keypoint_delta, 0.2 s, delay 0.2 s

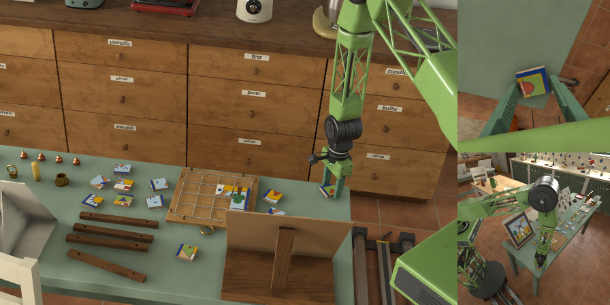R 393 1253 1527, 0 100 0, -39 0 92, 59. Base. Camera 1262, 3 59 81, 100 -5 0

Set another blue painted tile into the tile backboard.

R500500500494501513505501488 B500500500
